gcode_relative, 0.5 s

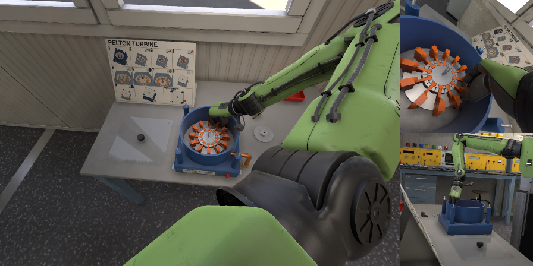R 396 -358 105, 4 -11 -99, 92 40 0, 7, tips 16 36 125, 23 59 125, 6 57 125, -10 44 55. Base. Head -37 57. Camera 105 -42 692, 43 -33 -84, -61 -80 0

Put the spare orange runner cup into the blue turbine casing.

G91 G1 X0.0 Y0.0 Z0.0 A0.0 B0.0 C0.0 S11.2
M100 (thumb) -1.8 -19.4 6.0
M100 (index) 1.4 10.8 3.1
M100 (middle) 0.4 9.6 3.0
